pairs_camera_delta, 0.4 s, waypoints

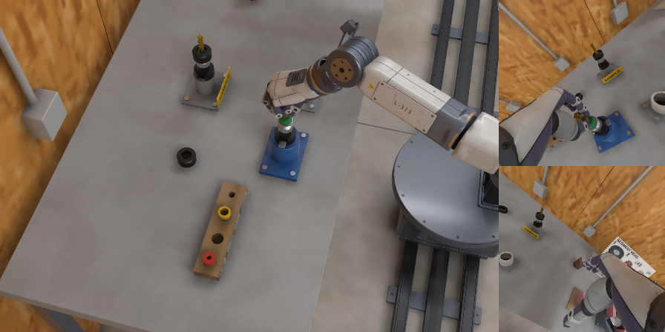R 234 -497 1337, 2 52 85, -97 -21 15, 96, tips 15 -12 123, 21 106 124, 4 106 125, -13 107 122, -28 104 102. L 75 -112 1258, -1 51 86, 97 23 -13, 6, tips 15 -37 124, 25 -57 125, 6 -59 125, -10 -43 56, -22 -42 51. Camera 1184, -2 -52 -85

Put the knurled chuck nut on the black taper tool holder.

R: position x=+0 y=+0 z=+0 | L: position x=-7 y=-17 z=-29 rotation rx=-0.2 ry=-3.6 rz=-5.7 grip=+27 thumb thumb_x=+0 thumb_y=+14 thumb_z=+0 index index_x=-1 index_y=-14 index_z=+0 middle middle_x=+0 middle_y=-11 middle_z=+0 ring ring_x=+0 ring_y=+2 ring_z=+6 little little_x=+1 little_y=+1 little_z=+6
